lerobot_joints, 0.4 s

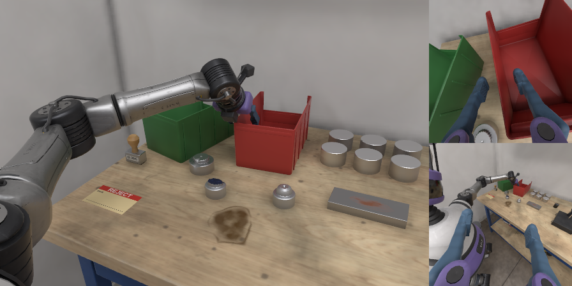R joints 83 34 -14 115 -60 86 23, 307 -121 422, 1 93 -36, 96 -11 -26, 100. L joints 78 82 -70 80 -128 68 52, 520 739 106, 44 55 -71, 78 -63 0, 50. Torso joints 181. Camera 214 -93 492, 23 86 -46, 96 -28 -4
{"right_j1.pos": 82.9, "right_j2.pos": 34.2, "right_j3.pos": -13.9, "right_j4.pos": 115.0, "right_j5.pos": -59.8, "right_j6.pos": 86.3, "right_j7.pos": 23.1, "right_grip.pos": 100, "left_j1.pos": 78.3, "left_j2.pos": 82.5, "left_j3.pos": -70.3, "left_j4.pos": 79.5, "left_j5.pos": -127.5, "left_j6.pos": 67.9, "left_j7.pos": 52.5, "left_grip.pos": 50, "t1.pos": 181.0}

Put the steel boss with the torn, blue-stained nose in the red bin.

{"right_j1.pos": 82.9, "right_j2.pos": 34.2, "right_j3.pos": -13.9, "right_j4.pos": 115.0, "right_j5.pos": -59.8, "right_j6.pos": 86.3, "right_j7.pos": 23.1, "right_grip.pos": 100, "left_j1.pos": 78.8, "left_j2.pos": 82.6, "left_j3.pos": -69.8, "left_j4.pos": 80.1, "left_j5.pos": -127.5, "left_j6.pos": 69.0, "left_j7.pos": 52.1, "left_grip.pos": 50, "t1.pos": 181.0}
